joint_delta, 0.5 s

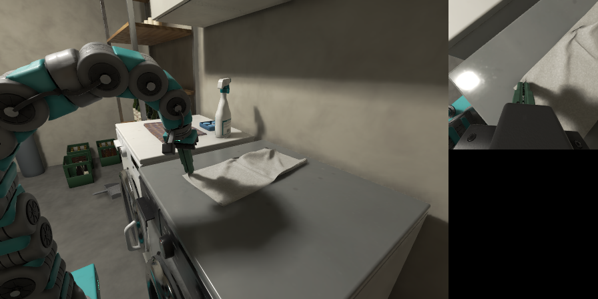R joints 7 -1 5 18 6 33 -50, 458 -22 875, 26 25 -93, 69 -72 0, 2. Torso joints 214. Camera 233 -537 1155, 53 77 -37, 83 -56 2

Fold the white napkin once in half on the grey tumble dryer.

R498499494502501501504501
